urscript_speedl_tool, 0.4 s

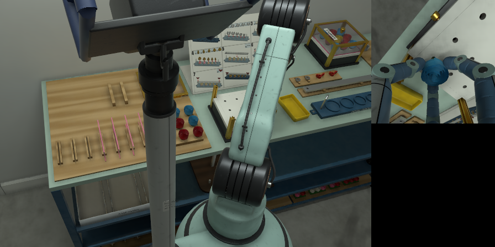R 350 917 894, 0 100 -1, -54 1 84, 30, tips 0 -21 147, 21 13 146, -20 11 147. Base. Camera 1030, 5 75 66, 100 -7 0

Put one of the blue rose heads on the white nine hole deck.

speedl(in_tool([-0.002, 0.004, 0.019, 0.00, 0.00, 0.00]), a=5)
rq_move(227)
set_thumb([0.000, 0.000, 0.000])
set_index([0.000, 0.000, 0.000])
set_middle([0.000, 0.000, 0.000])
set_base([0.000, 0.000, 0.000])
